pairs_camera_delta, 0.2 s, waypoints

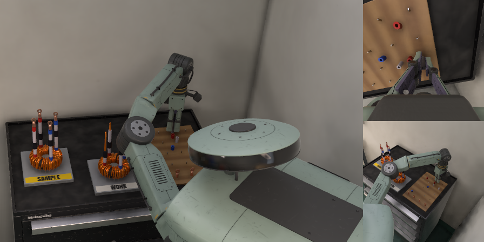R -29 17 2135, -10 82 56, -2 -56 83, 7. Base. Camera 1244, 10 -82 -56

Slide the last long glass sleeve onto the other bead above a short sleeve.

position x=+0 y=+0 z=+0 grip=-7 | base forward=+0 left=+0 turn_left=+0.0
